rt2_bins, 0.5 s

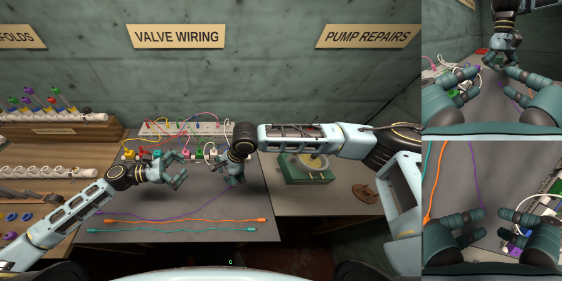R 390 -60 93, 3 14 -99, 88 47 9, 16, tips 18 -16 109, 19 16 109, -19 16 109, -19 -16 109. L 389 80 164, 21 -98 0, -98 -21 0, 39, tips 19 28 112, 19 -28 112, -19 -27 112, -19 28 112. Base. Head 0 49. Camera 131 1 590, 66 0 -75, 0 -100 0

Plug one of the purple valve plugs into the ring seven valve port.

0 129 108 100 65 103 147 217 128 128 128 128 128 128 128 128 128 128 128 128 128 128 128 128 128 128 166 128 128 128 128 128 128 128 128 128 128 128 128 128 128 128 128 128
